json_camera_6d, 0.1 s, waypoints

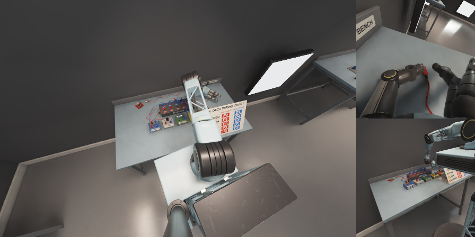R 401 -299 1372, 85 7 51, 36 63 -68, 23, tips 0 8 164, 30 126 156, 0 54 178, -30 126 155. Camera 1892, 0 -53 -85
{"arm": {"position": [0.401, -0.299, 1.372], "rotation": [0.372, -0.771, -0.517, 0.362, 0.634, -0.684], "gripper": 0.023, "thumb": [0.000, 0.008, 0.164], "index": [0.030, 0.126, 0.156], "middle": [0.000, 0.054, 0.178], "ring": [-0.030, 0.126, 0.155]}}

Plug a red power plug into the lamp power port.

{"arm": {"position": [0.401, -0.298, 1.373], "rotation": [0.373, -0.774, -0.512, 0.365, 0.630, -0.685], "gripper": 0.024, "thumb": [0.000, 0.008, 0.165], "index": [0.030, 0.125, 0.157], "middle": [0.000, 0.054, 0.179], "ring": [-0.030, 0.126, 0.156]}}
